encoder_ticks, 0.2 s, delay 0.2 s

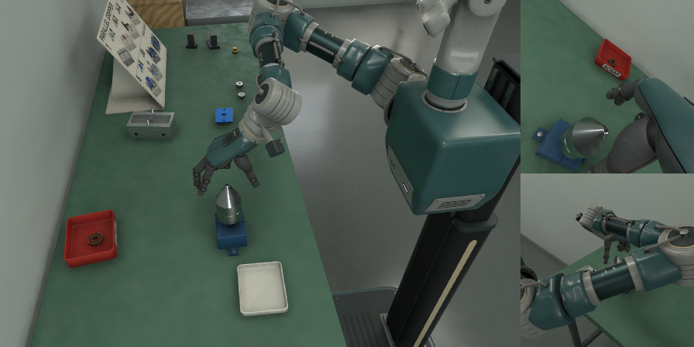R joints 109 39 -98 128 67 -85 90, 464 -36 175, 0 -1 -100, 100 0 0, 96, tips 16 -12 123, 24 106 124, 6 106 125, -10 40 66, -21 40 59. Torso joints 655. Base. Camera 474 609 821, -9 -72 -69, -99 13 -1
3293,2492,939,3504,2815,1083,3077,96,16,-12,123,24,106,124,6,106,125,-10,40,66,-21,40,59,655,0,0,2048

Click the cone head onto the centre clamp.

3369,2494,998,3483,2929,1051,3040,96,15,-12,123,24,106,124,6,106,125,-10,40,66,-21,40,59,654,0,0,2048
